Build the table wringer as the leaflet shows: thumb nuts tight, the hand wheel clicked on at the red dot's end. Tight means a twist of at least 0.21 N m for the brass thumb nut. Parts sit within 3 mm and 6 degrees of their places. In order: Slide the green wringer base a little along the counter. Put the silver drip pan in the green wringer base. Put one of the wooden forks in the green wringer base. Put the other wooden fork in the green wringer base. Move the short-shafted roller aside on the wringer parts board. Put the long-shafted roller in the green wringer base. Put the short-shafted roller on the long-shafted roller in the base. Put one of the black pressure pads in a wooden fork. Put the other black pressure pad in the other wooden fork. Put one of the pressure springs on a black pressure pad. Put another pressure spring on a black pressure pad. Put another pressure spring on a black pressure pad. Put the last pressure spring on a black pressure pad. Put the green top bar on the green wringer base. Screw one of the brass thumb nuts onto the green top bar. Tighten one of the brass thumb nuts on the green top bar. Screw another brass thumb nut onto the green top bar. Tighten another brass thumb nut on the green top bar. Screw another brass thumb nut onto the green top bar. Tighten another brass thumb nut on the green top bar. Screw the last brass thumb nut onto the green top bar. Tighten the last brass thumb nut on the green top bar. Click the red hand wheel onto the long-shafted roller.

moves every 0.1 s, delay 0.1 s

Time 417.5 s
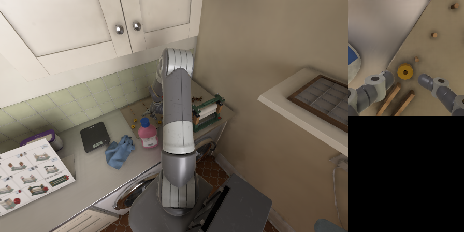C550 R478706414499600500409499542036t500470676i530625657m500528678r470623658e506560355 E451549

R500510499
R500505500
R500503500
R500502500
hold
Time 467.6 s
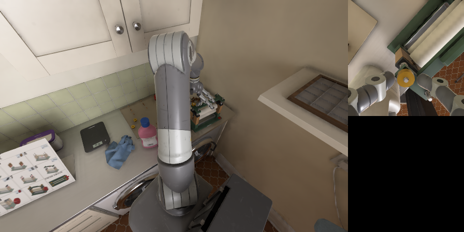C550 R537662415509600498594491468033t500471676i530625657m500527678r470625657e503542336 E451549

hold
hold
Rt500504500m500496500
hold
Rt500504500m500496500
Rt500504500m500496500
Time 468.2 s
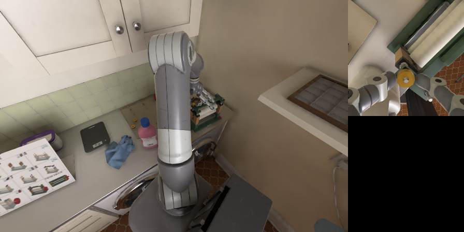C550 R537662415509600498594491468025t500474676i530625657m500523678r470625657e503542336 E451549

Rt500499500m500495500
Rt500509497i500497502m500486495r500498502
Rt500520492i500493506m500470486r500495504
Rt500530486i500493506m500458476r500492507
Rt500528487i500492506m500459477r500493506
Rt500528487i500492506m500458477r500492506
R500498501500503501500i500492506r500491506
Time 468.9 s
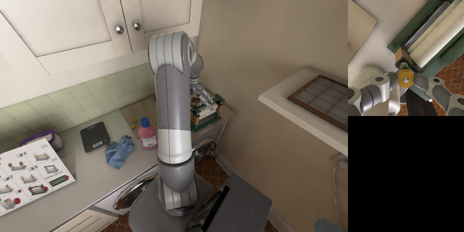C550 R537662414509600498594491468021t500477675i530616664m500521677r470617663e503542336 E451549

R500497501501508504500i500492505r500493505
R501497501502514505500i500492505r500492505
R501497501502520503500i500492505r500492505
R500497502501525501500i500492505
R501497503501527500500i500492504r500495503
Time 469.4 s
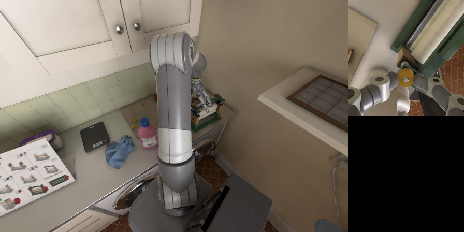C550 R537662415503600498584496446020t500477675i530604672m500520677r470604672e503542337 E451549

R502497503501526500500
R501497502500526500500
R500498501500527500500i500497501
R500498501501527500500
R500498500500525500500
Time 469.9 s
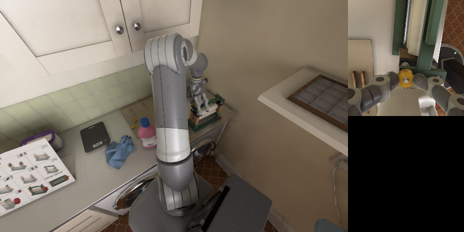C550 R537662415502600497547497412019t500478674i530596676m500520677r470601674e499544339 E451549

R500498500500522500500
R500498500500517499500
R500498500500509500500
hold
hold
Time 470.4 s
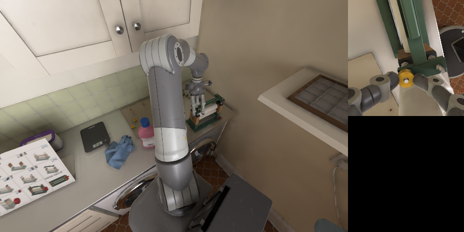C550 R537662416501600497521497402019t500478674i530595676m500520677r470601674e497545340 E451549

Rt500515494m500475489
Rt500501500m500497500
Rt500499500m500501500
Rt500497500m500502500
Rt500497499m500502499
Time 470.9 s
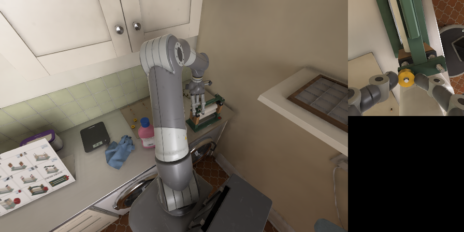C550 R537662416501600497521497402025t500475675i530595676m500523678r470601674e497545340 E451549

Rt500495500i500507497m500505499r500506497
Rt500495501i500518490m500505500r500513491
Ri500520488r500512492
R500495500i500518488r500507495
R500484500i500513491r500515488
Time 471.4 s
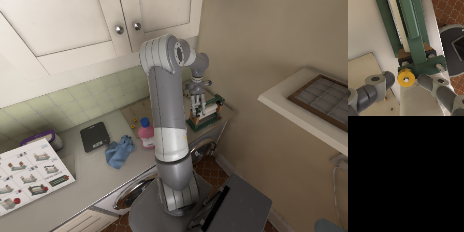C550 R537661416501600497520497402035t500470675i530615665m500528678r470610669e497545339 E451549

R492478503501494498500i500509493
R477482510503481496500i500505496r500509492e494489485
R464491517505470494500
R457501521506465494500i500501499r500505496
R455508521507463496500r500505496
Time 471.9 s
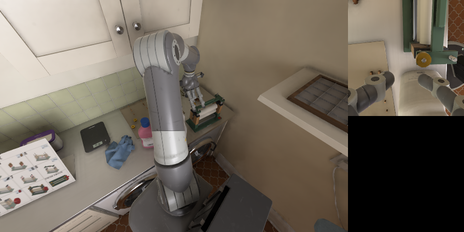C550 R524654423508600506557500418035t500470676i530624657m500529678r470619662e493541333 E451549

R455512520507464498500
R454514519505466499500i500503497r500503497
R453517517503468501500r500502498
R453519513502471502500
R454520506500475502500
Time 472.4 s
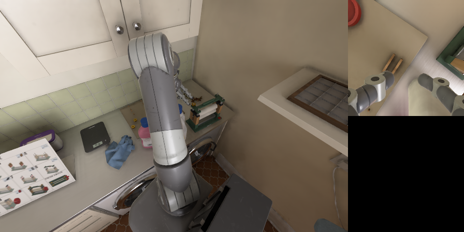C550 R497663432501599516595504469035t500470676i530622659m500529678r470624657e490543335 E451549

R453520500499479501500
R452521495498483501500
R452522490496487500500
R454522485496490499500e485510506
R456522482496492499500
